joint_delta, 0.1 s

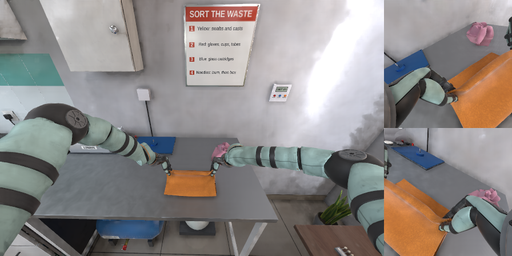R joints 84 46 -97 82 91 -38 76, 565 -85 73, -21 37 -90, 98 8 -19, 2, tips 11 27 106, 14 42 105, 4 42 105. L joints 111 34 -148 84 40 8 135, 564 129 72, -20 -38 -90, -98 7 19, 2, tips 13 -28 106, 20 -42 106, 4 -42 106. Torso joints 329. Base. Head 1 27. Camera 112 2 594, 87 2 -50, 2 -100 0

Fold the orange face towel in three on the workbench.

R499480482472491510578498t504524491i502487495m500495497 L478490506475440487638498t501477491i496515493m500507496 T502 B500500500 E501500
